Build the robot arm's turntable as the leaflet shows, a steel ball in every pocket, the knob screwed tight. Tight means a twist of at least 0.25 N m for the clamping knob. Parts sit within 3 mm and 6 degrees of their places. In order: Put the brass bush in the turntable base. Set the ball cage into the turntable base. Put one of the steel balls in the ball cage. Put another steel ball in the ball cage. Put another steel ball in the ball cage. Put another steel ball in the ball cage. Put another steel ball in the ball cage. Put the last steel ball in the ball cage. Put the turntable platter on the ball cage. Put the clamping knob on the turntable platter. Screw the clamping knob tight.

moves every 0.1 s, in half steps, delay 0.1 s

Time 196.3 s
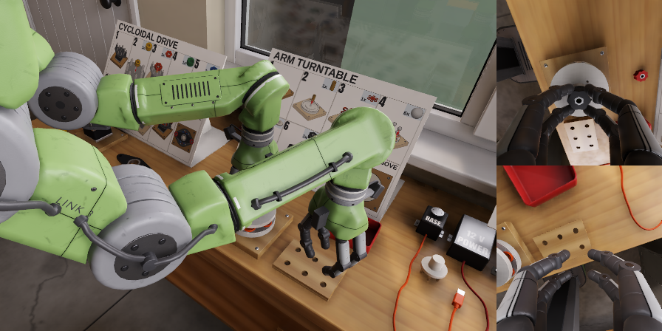C538 R541628352500600501555501417026t519479647i518521647m482521646r482479647e473569313 L508631392499600501587500549014t519514646i518484646m482486646r482515646e432567380

L498498502500594500500
L498498502500578500500
L498498502500558498500
L498498502500540498500
L498498502500520500500
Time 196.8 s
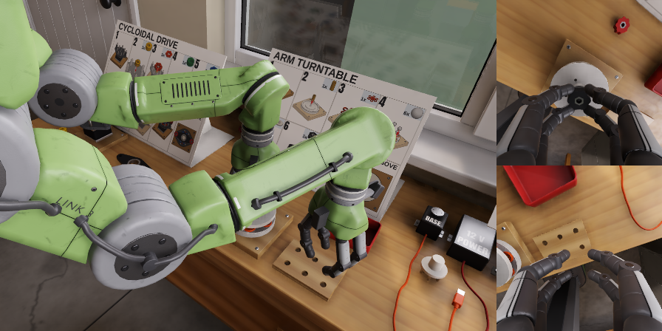C538 R541628352500600501555501417026t519479647i518521647m482521646r482479647e473569313 L508631391500600501598500480014t519514646i518485646m482486646r482515646e431566380

hold
hold
L498498502500508500500
L498498502500520498500
L498498502500534498500
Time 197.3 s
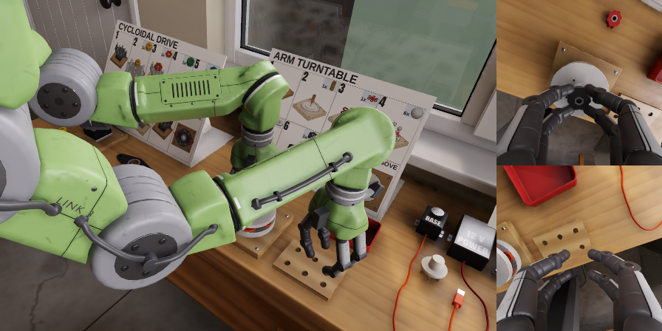C538 R541628352500600501555501417026t519479647i518521647m482521646r482479647e473569313 L508631391500600501595500470014t519514646i518485646m482486646r482515646e432566380

L498498502500548500500
L498498502500562500500
L498498502500570500500
L498498502500566500500
L498498500500556500500
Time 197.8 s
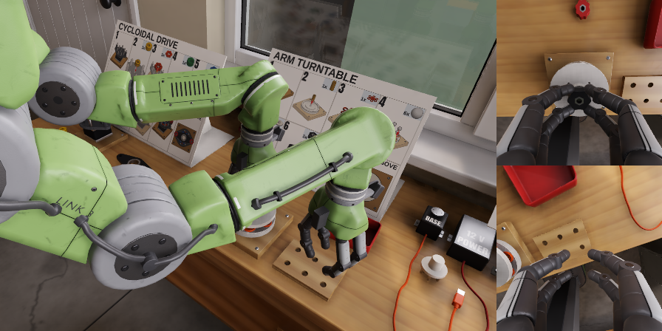C538 R541628353500600501555501417026t519479647i518521647m482521646r482479647e473569313 L508631391500600500569500428014t519514646i518485646m482486646r482515646e432565380

L498498502500542500500t499496499i500509497
L498498502500530500500t499497499i501508497m501505498r501494498
L498498502500516500500i501506497m501503499r501495498
Li501507497m501504499
Lt500496499i501508497r501493498
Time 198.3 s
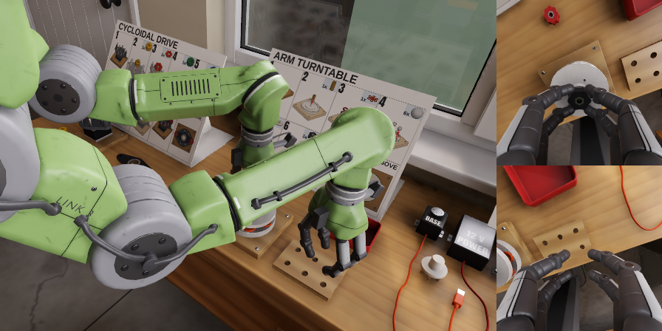C538 R541628353500600501555501417026t519479647i518521647m482521646r482479647e473569313 L508631391500600500545500411014t518515646i518485646m482486646r482516646e432564380

Lt500495498m501505498r501492497
L498498500500502498500
L498498500500510498500
L498498500500520500500
L498498500500534500500
L498498500500548500500
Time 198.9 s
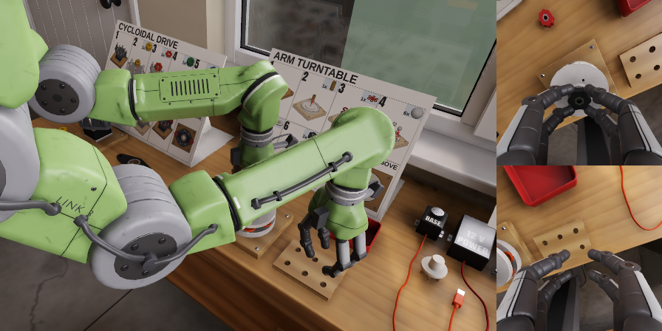C538 R541628353500600501555501417026t519479647i518521647m482521646r482479647e473569313 L508631391500600500533500406014t519514646i518485646m482486646r482515646e432564380

L498498500500562500500
L498498500500570500500
L498498500500568500500t499496499i500510496
L498498500498560500500
L498498500498544500500t499500500i501506498m501500500r501495498
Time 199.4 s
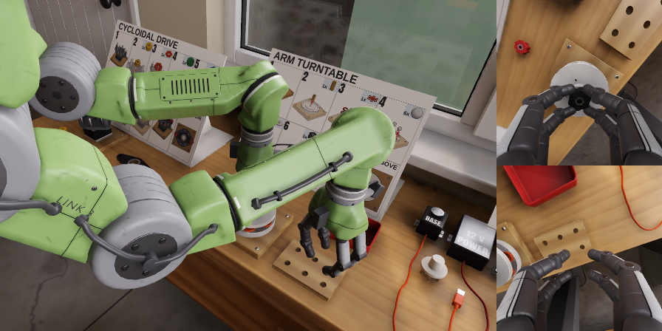C538 R541628353500600501555501417026t519479647i518521647m482521646r482479647e473569313 L508631391500600500477500403008t519511645i518488645m482489645r482514645e432563380

L498498500500528500500r501495499
L498498500500514500500m501500500r501494498
L498498500500506500500t499500500i501505498m501501500
Lt500497499i500505499m500504499r500494498
hold
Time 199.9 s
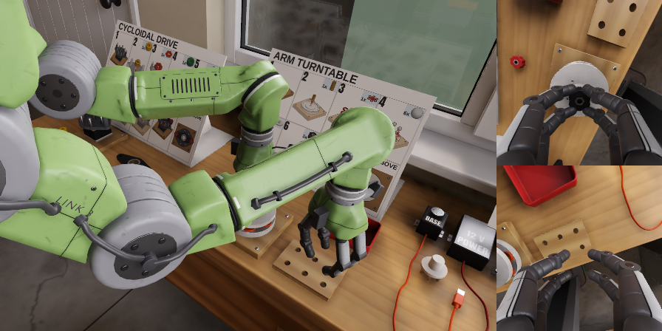C538 R541628353500600501555501417026t519479647i518521647m482521646r482479647e473569313 L508631391500600499465499406007t519511645i518488645m482490645r482512646e432563380

Lt499496499i500508498m500506498r500492498
Lt499491497i500514494m500512495r500485494
Lt499489495i500518492m500516493r500482492
L498498500500504500500t499488494i500519491m500517492r500481491
L498498500500506500500i500518492
L498498498500508500500
L498498498500510498500
L498498498500510498500
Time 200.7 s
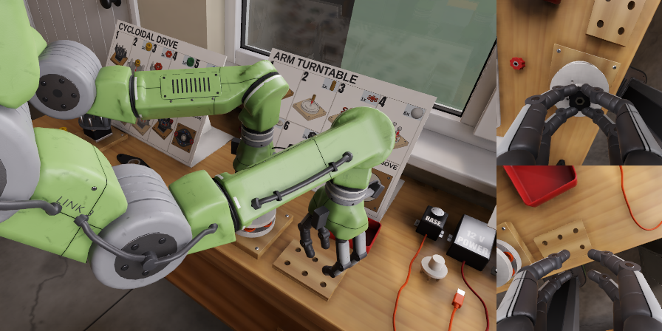C538 R541628353500600501555501417026t519479647i518521647m482521646r482479647e473569313 L508631391500600500461500408004t520509645i518489645m482492645r482511645e432563380

L498498498500510500500
hold
hold
L498498498500504500500
L498498498500508500500
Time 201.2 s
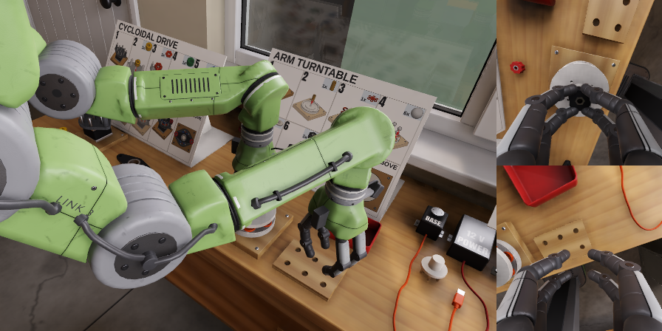C538 R541628353500600501555501417026t519479647i518521647m482521646r482479647e473569313 L508631391500600500456500410004t520509645i518489645m482492644r482511645e432562380

L498498498500510500500
L498498498498512500500
L498498498498514500500
L498498498500514500500
L498498498500512500500
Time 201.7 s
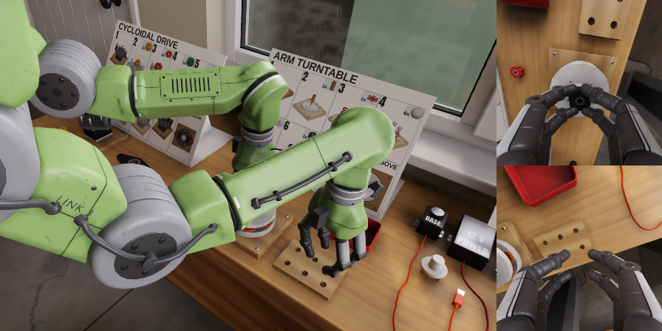C538 R540628353500600501555501417026t519479647i518521647m482521646r482479647e473569313 L508631391500600499448499415004t520509645i518489645m482492644r482511645e432562380

L498498498500510500500
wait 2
Lt499490496m500514493r500482492
Lt499495498i500511495m500507496r500489495
Lt499506501i500498500m500494501r500502500
Lt499514502i500489501m500485502r500511501
